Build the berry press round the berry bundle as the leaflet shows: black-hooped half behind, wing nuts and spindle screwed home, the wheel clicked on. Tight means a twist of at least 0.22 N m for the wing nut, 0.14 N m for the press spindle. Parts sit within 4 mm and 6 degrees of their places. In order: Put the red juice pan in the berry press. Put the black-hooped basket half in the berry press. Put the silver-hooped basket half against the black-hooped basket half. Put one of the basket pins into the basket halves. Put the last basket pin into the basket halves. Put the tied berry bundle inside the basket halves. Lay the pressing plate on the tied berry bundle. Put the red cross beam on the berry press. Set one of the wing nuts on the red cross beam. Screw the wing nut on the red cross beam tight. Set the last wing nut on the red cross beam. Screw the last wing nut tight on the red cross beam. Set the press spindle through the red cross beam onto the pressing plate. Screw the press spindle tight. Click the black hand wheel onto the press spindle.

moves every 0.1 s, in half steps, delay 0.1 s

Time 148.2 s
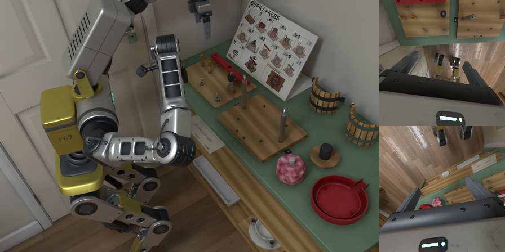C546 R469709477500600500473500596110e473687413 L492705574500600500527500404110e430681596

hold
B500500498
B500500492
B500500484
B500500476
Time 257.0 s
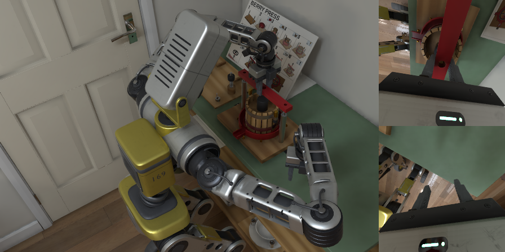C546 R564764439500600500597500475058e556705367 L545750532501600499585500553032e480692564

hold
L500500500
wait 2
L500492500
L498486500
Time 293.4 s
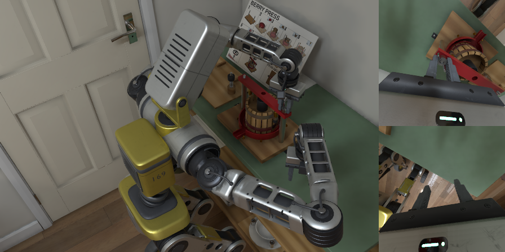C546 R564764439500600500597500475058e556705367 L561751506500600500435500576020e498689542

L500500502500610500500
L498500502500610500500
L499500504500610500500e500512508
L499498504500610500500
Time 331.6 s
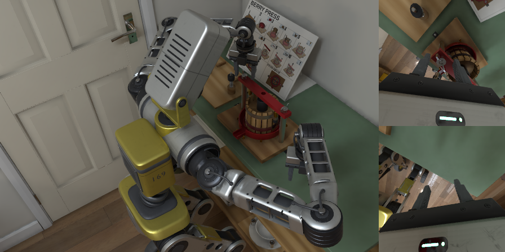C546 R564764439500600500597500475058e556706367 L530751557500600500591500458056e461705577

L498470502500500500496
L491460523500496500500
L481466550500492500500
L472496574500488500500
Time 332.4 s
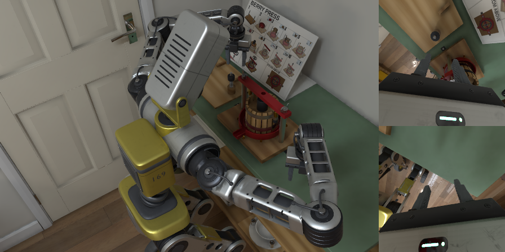C546 R564764439500600500597500475058e556706367 L521753580500600500596500471052e450707580

L481558543500492500500
L489544523
L496528509502498500500
L500512500
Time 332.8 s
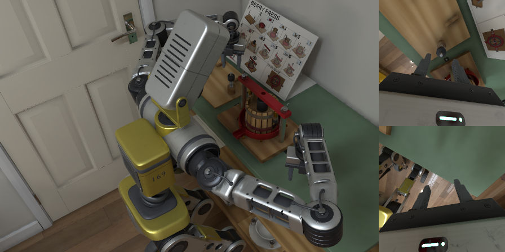C546 R564764439500600500597500475058e556706367 L518762587500600500597500475052e447711581

L500506498
hold
hold
hold
L500510498
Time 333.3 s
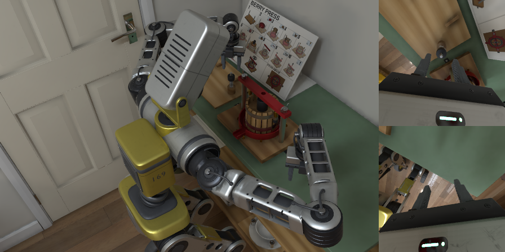C546 R564764439500600500597500475058e556706367 L518763586500600500597500475052e446712581

L500524498498498498500
L498542498
L498552498
L498550498
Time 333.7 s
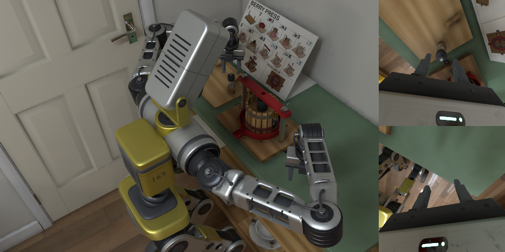C546 R564764439500600500597500475058e556706367 L518771586500600499597499476052e446715581

L500542500
L500530500
L500520500
hold
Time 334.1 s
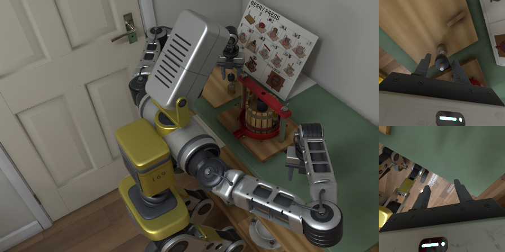C546 R564764439500600500597500475058e556706367 L518778586500600499597499476052e446717581

hold
L500500500500500500460
L500500500500500500460
L500500500500500500460
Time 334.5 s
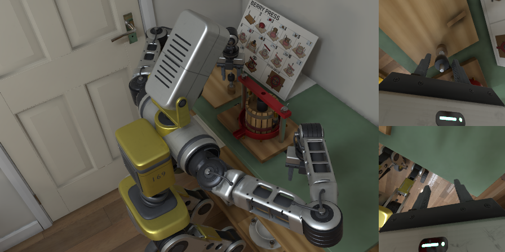C546 R564764439500600500597500475058e556706367 L518778586500600499597499476031e446717581

L500500500500500500490
L500500500500500500490
L500500500500500500490
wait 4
L500486500
L500470500
L500452498
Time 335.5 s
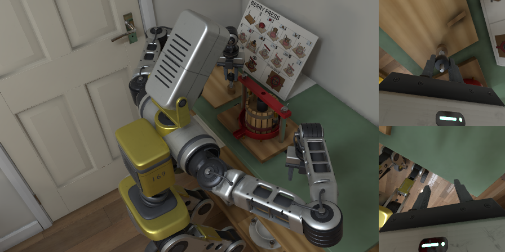C546 R564764439500600500597500475058e556706367 L518775586500600499597499476031e446716581

L500442498e498472498
L502452500e500474498
L502468500e504488499
L500486500
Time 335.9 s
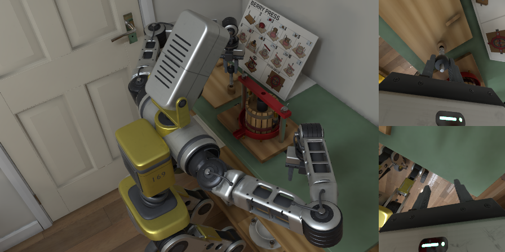C546 R564764439500600500597500475058e556706367 L518766586500600499597499476031e446712581

hold
hold
L508488498500494500500
L517474492500486500500
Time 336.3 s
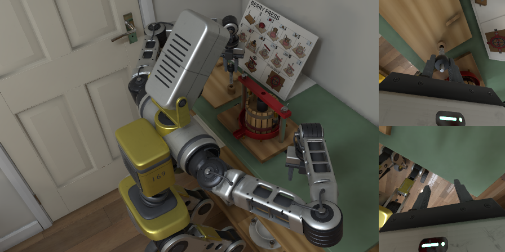C546 R564764439500600500597500475058e556706367 L518765586500600499597499477031e446712581

L529456485500476500500
L537440481500468500500
L545430480502464500500
L547428479502462500500
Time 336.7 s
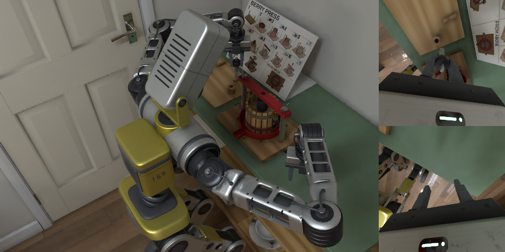C546 R564764439500600500597500475058e556706367 L526753582501600500600499499031e454707579

L548430475500462500500
L545434471500462500500
L543446463500462500500
L543460453500462500500
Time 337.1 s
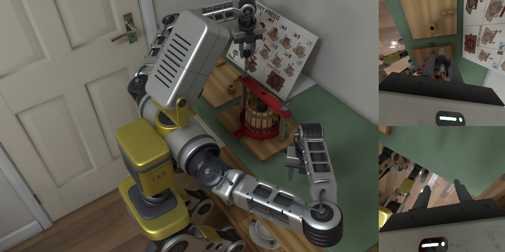C546 R564764439500600500597500475058e556706368 L536739576500600500596500528031e465701575

L540476442500462500500
L538486432500462500500e535478475
L534492424500462500500
L530492423500462500500
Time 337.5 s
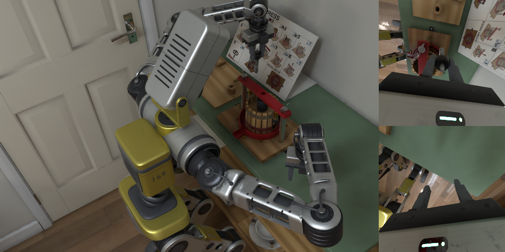C546 R564764439500600500597500475058e556706368 L544735561500600500584500554031e474696569

L521486423500462500500
L511478422500462500500
L500472420500462498500
L494470421500462498500
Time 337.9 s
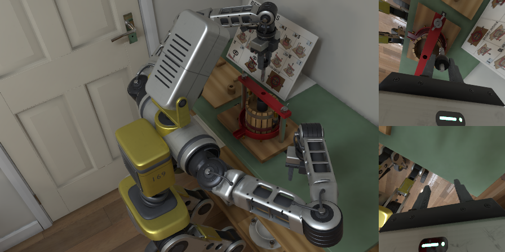C546 R564764439500600500597500475058e556706368 L546731544500600500566500575031e479693565

L493478432500466500500
L493490442500472500500
L496504464498482500500
L498514482498492500500
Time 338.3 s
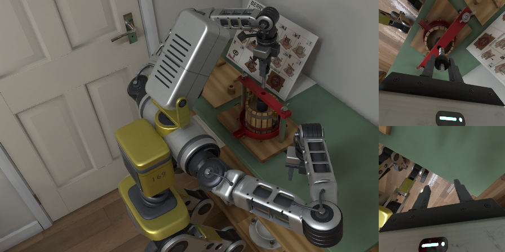C546 R564764439500600500597500475058e556706368 L545729532501600500549499587031e481690562

L501514494500496500500
hold
hold
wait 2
L500506502
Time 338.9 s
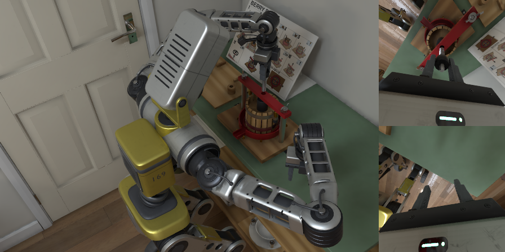C546 R564764439500600500597500475058e556706367 L545731531501600500547499588031e481690562

L500512502498500502500
L498516502
L500516502
L500514502
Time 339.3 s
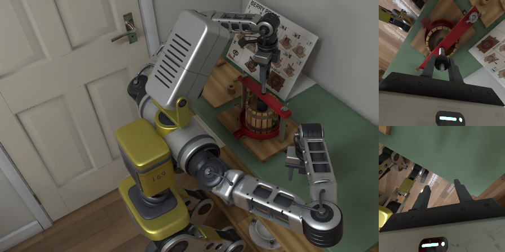C546 R564764439500600500597500475058e556706367 L545734532500600500547501588031e481692562

L500512500
hold
hold
L502504502500540498500
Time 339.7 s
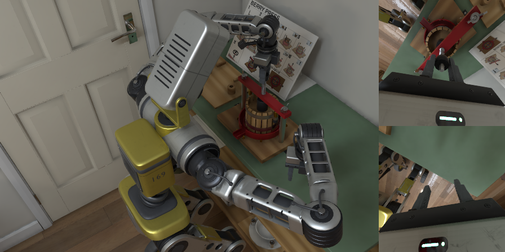C546 R564764439500600500597500475058e556706367 L545735532499600500548501588031e481692563

L502504502500580498500
L502504500500596498500
L502504500500598498500e501510504
L500504500500598498500
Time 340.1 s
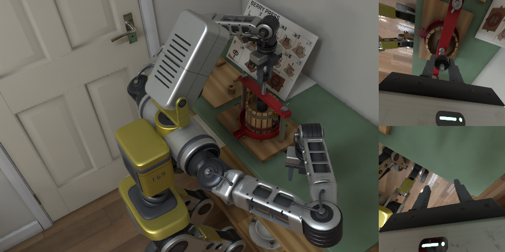C546 R564764439500600500597500475058e556706367 L545735532499600500591501542031e482695563

L500504500500600498500
L500504500500600500500
L500504500498598500500
L500504502498598500500
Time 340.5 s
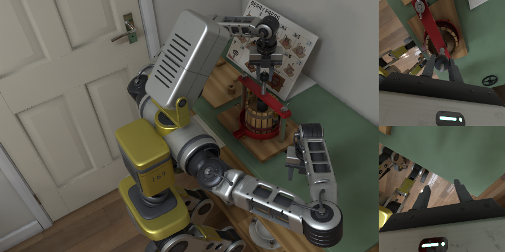C546 R564764439500600500597500475058e556706367 L545735532500600500596500471031e483697564

L500504502498600500500e497510505
L500504502498600500500e494492501
L498504502498598500500
L498504502498598500500e498502502
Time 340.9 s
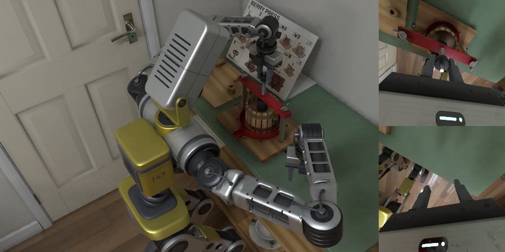C546 R564764439500600500597500475058e556706367 L545735532500600500552500415031e483697564

L498504502498598500500
L500504502498598500500
L500504502498592500500
L500504502500558500500
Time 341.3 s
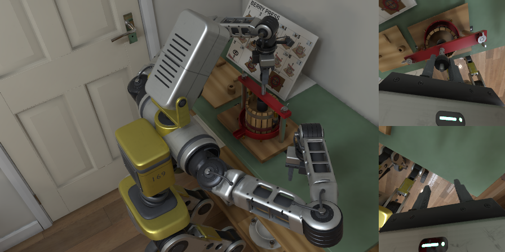C546 R564764439500600500597500475058e556706367 L545736532500600500485500401031e483699564

L500504502498522500514
L500504502498504500513
L500502500500500500500
hold
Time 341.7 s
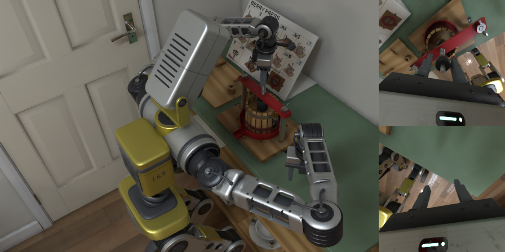C546 R564764439500600500597500475058e556706368 L545736532500600500475500403044e483700565

hold
hold
L500500500500456500500
L500500500500410500500
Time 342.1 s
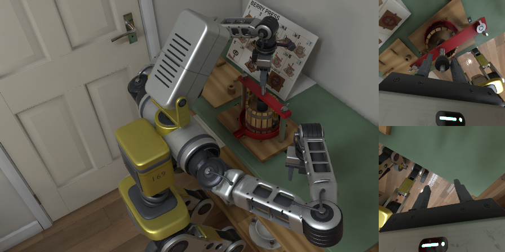C546 R564764439500600500597500475058e556706367 L545736532500600500487500401044e483699564

L500500500500392500500e495482497
L500500500500392500500
L500498502500390500500
L500498502500390500500
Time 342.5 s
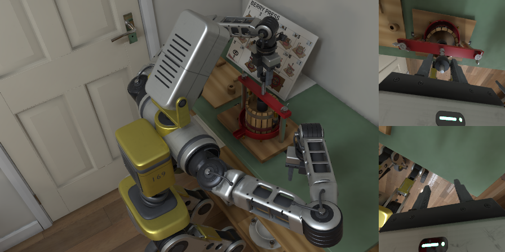C546 R564764439500600500597500475058e556706367 L545736532500600500563500422044e482696564

L500500500500390500500
L500500498500392500500
L500500500500392500500e495482497
L500500500500392500500
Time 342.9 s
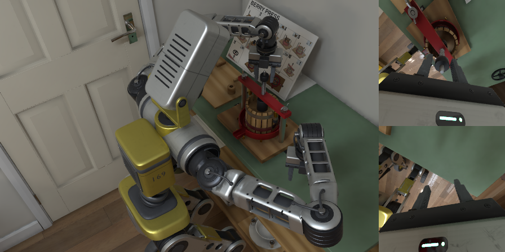C546 R564764439500600500597500475058e556706367 L545736532500600500600500492044e481694563

L500500500500390500500
L500500500500390500500
L500500500500392500500
L500500500500392500500e494480493
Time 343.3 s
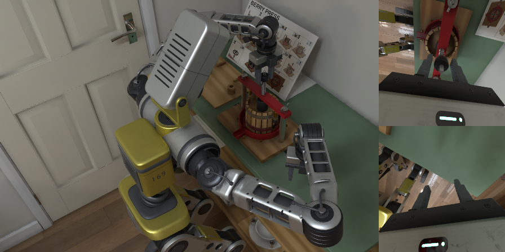C546 R564764439500600500597500475058e556706367 L545736532500600500574500567044e481691563

L500498500500390500500
L500498500500390500500
L500500500500392500500
L500500500500392500500
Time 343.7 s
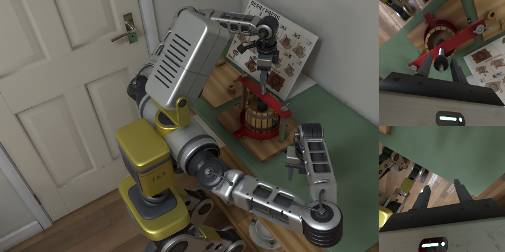C546 R564764439500600500597500475058e556706367 L545736532500600500502500600044e479687562

L500500498500392500500
L500500498500392502500e497476488
L500500500500390502500
L502500500502390500500
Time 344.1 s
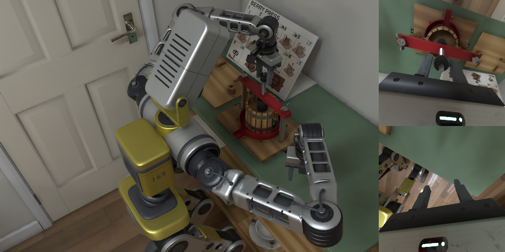C546 R564764439500600500597500475058e556706367 L545736532500600500429500571044e478683560

L500500500502392500500
L500498500500392500500
L500500500500390500500
L502500502500390500500e496474482
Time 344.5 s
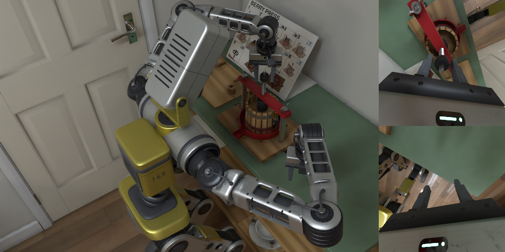C546 R564764439500600500597500475058e556706367 L545736532500600500400500497044e478679557

L500500500500392500500
L500498500500400500500
L500500500500436500500
L500500500500476500500
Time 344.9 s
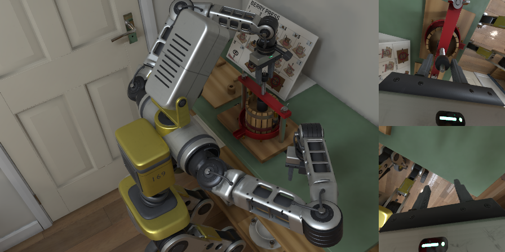C546 R564764439500600500597500475058e556706367 L545736532500600500424500435044e477674554

hold
L500500500500500500460
L500500500500500500460
L502500502500500500469
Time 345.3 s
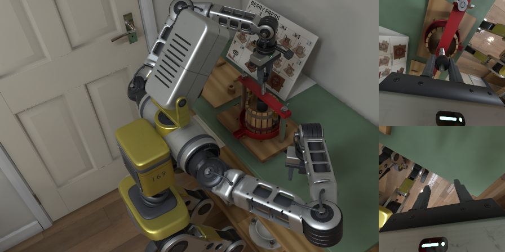C546 R564764439500600500597500475058e556706367 L545736532500600500425500434031e477674554

hold
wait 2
L500500502500546500500
L500500502500592500500
L502500502500608500500
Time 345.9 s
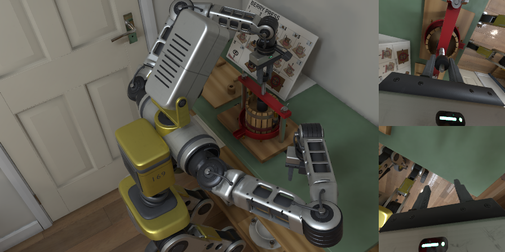C546 R564764439500600500597500475058e556706367 L545736532500600500408500462031e477676556

L502500502500608500500
L502500502500610500500
L500500502500610500500
L500500502500610500500e502516510
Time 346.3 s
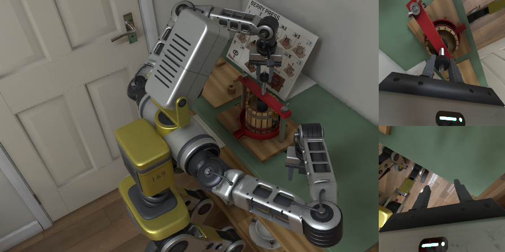C546 R564764439500600500597500475058e556706367 L545736532500600500408500540031e478682559

L500500502500610500500
L500500502498610500500
L500500502498610500500
L500500502498608500500
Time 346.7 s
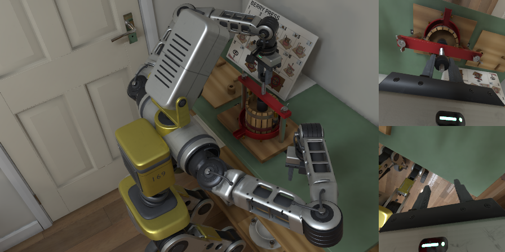C546 R564764439500600500597500475058e556706367 L545736532500600500467500594031e479686561

L500500502498608500500
L500500502498610500500e503514505
L500500502498610500500
L500500502498608500500
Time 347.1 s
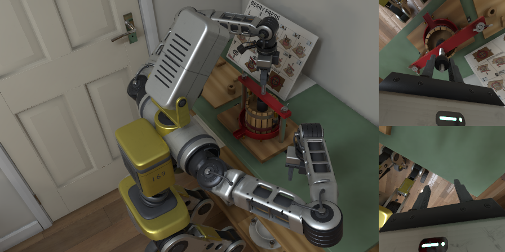C546 R564764439500600500597500475058e556706367 L545736532500600500545500589031e480689562

L500500502498608500500
L500500502498608500500
L500500502498610500500
L500500502498610500500e504510501
